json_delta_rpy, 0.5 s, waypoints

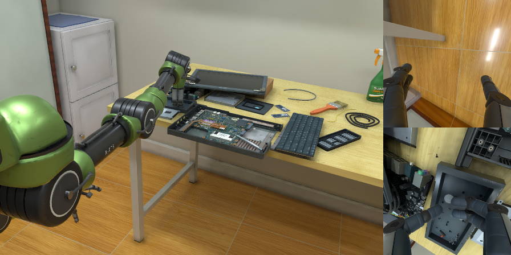R 908 -36 771, 27 13 -95, -86 -42 -30, 14, tips 0 -16 130, 12 15 131, -12 15 130. L 604 221 359, 48 0 -88, -88 0 -48, 126, tips 0 75 145, 12 -74 147, -12 -74 147. Camera -245 -687 1314, 80 41 -45, 47 -88 3

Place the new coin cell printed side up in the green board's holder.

{"right": {"position": {"x": -28.9, "y": 48.3, "z": 29.5}, "rotation": {"roll": -1.4, "pitch": 2.0, "yaw": 4.4}, "thumb": {"thumb_x": 0.0, "thumb_y": -0.3, "thumb_z": 0.2}, "index": {"index_x": 0.0, "index_y": 0.2, "index_z": 0.0}, "middle": {"middle_x": 0.0, "middle_y": -0.7, "middle_z": -0.7}}, "left": {"position": {"x": 0.0, "y": -0.2, "z": 0.1}, "rotation": {"roll": 0.0, "pitch": -0.1, "yaw": 0.0}}}
